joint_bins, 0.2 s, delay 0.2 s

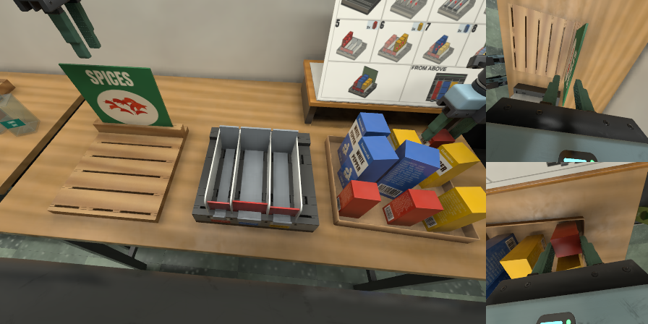R joints 114 58 -82 79 87 -94 17, 567 -432 920, 0 0 -100, 8 -100 0, 49. L joints 142 45 -97 76 -76 103 -58, 574 333 1089, 0 0 -100, 100 0 0, 28. Torso joints 388. Base. Camera 194 6 1280, 58 5 -81, 8 -100 0

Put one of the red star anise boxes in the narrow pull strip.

137 126 133 125 130 115 127 99 128 128 128 128 128 128 128 65 128 128 128 128
